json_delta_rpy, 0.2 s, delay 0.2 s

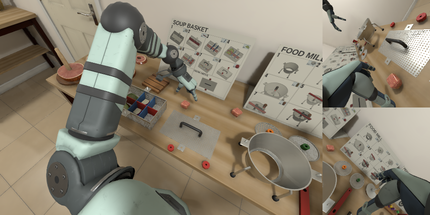R 502 -287 257, 0 0 -100, 100 0 0, 81, tips 13 -10 103, 18 89 104, 3 89 105, -11 90 102. L 530 218 78, 13 0 -99, -4 100 0, 61, tips 12 10 103, 13 -89 104, 5 -37 62, -8 -33 56. Base. Head 38 52. Camera 114 46 546, 48 37 -79, 61 -79 0

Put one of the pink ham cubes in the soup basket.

{"left": {"position": {"x": 0.2, "y": 0.1, "z": -1.4}}}
